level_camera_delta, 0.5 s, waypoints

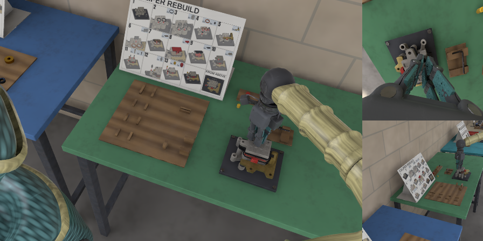R 293 868 633, 1 100 -1, 78 0 63, 9. Base. Camera 971, 5 78 62, 100 -7 0

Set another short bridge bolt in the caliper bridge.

R500492501500500500509 B500500500
